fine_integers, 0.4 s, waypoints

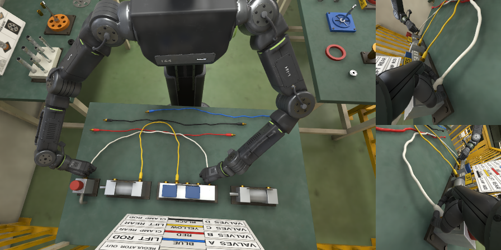R 417 -469 39, 25 -3 -97, 12 99 0, 2, tips 16 29 90, 16 49 92, 5 38 54, -8 36 48, -18 35 43. L 479 79 37, 33 -1 -94, 7 100 1, 1, tips 16 -30 89, 15 -49 91, 5 -38 54, -9 -36 48, -19 -35 43. Base. Camera 546 -10 950, -34 1 -94, 5 100 -1
41716,-46886,3893,1663,28776,-247,187,1566,2887,8988,1578,4906,9175,530,3764,5361,-827,3588,4782,-1838,3473,4340,47901,7853,3691,948,28016,-39,128,1640,-2968,8881,1534,-4917,9091,539,-3794,5356,-881,-3579,4786,-1857,-3462,4300,0,0,0

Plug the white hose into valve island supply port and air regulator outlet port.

42529,-47084,4353,635,26467,-144,0,1833,5235,7469,2034,2679,7453,531,3764,5221,-909,3589,4672,-1779,3436,4284,48763,7873,3965,1902,26137,-434,0,1747,-5113,7508,2021,-2729,7500,542,-3746,5301,-888,-3668,4733,-1832,-3453,4291,-2,-7,0
